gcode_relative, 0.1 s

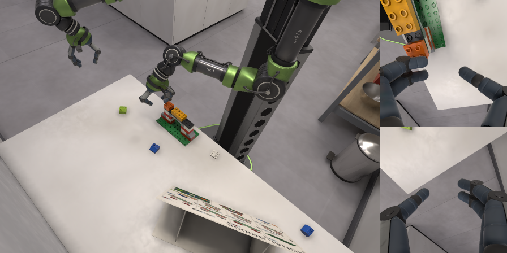R 646 -227 963, -1 0 -100, 100 1 -1, 46, tips 0 -33 146, 12 31 146, -12 31 146. L 400 10 889, 0 -1 -100, 99 16 -1, 44, tips 0 31 129, 12 -30 130, -12 -30 130. Base. Camera 567 662 1629, -28 -54 -80, -94 33 11

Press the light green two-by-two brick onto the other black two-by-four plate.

T2 G91 G1 X18.0 Y-13.1 Z-6.5 A0.2 B0.1 C-3.2 S44.7
